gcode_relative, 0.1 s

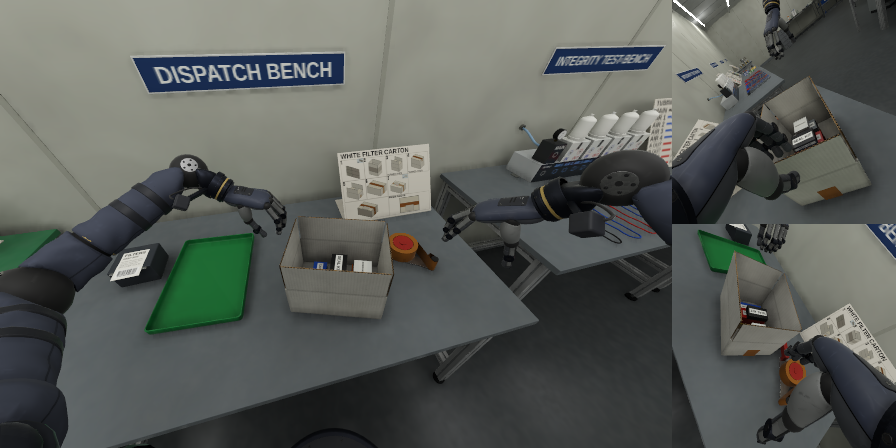R 486 -240 1066, -1 -1 -100, 56 83 -1, 96, tips 15 -12 123, 21 105 124, 4 106 125, -12 106 121, -28 104 102. L 537 228 1017, -3 -28 -96, -16 95 -28, 27, tips 15 -24 125, 21 -66 125, 4 -66 125, -12 -67 122, -27 -69 109. Base. Head 7 41. Camera 135 10 1413, 75 9 -66, 12 -99 0

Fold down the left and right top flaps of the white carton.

T1 G91 G1 X11.3 Y17.3 Z-9.1 A0.2 B0.0 C3.1 S96.0
T2 G91 G1 X4.3 Y1.4 Z-4.3 A-1.8 B-0.7 C-0.4 S18.1
T2 M100 (thumb) 0.0 -1.5 0.0
T2 M100 (index) 0.0 1.6 0.0
T2 M100 (middle) 0.0 1.6 0.0
T2 M100 (ring) 0.0 1.6 0.0
T2 M100 (little) 0.0 1.6 0.0
